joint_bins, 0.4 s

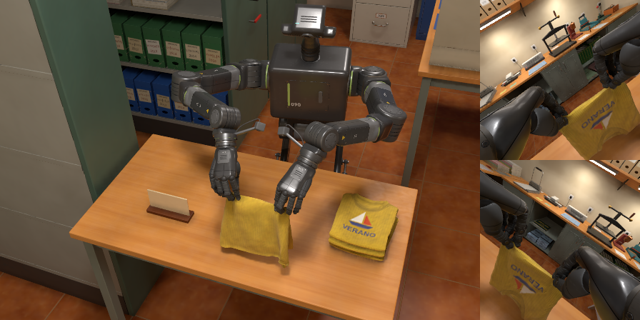R joints 118 32 -95 76 78 -59 51, 688 -135 248, 16 18 -97, 99 1 17, 0, tips 15 39 123, 22 49 125, 5 51 126, -11 43 119, -28 49 109. L joints 107 12 -75 54 77 -62 28, 710 -1 248, 10 -22 -97, -93 32 -17, 0, tips 18 -40 124, 23 -54 127, 6 -53 125, -13 -47 122, -27 -49 109. Torso joints 197. Base. Camera 1717 157 1260, -75 -20 -64, -22 98 -5

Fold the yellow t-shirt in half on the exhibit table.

128 128 128 128 126 129 128 0 128 128 128 128 128 128 128 128 128 128 128 128 128 128 128 127 128 128 128 127 130 128 0 128 128 128 128 128 128 128 128 128 128 128 128 128 128 128 128 128 128 128
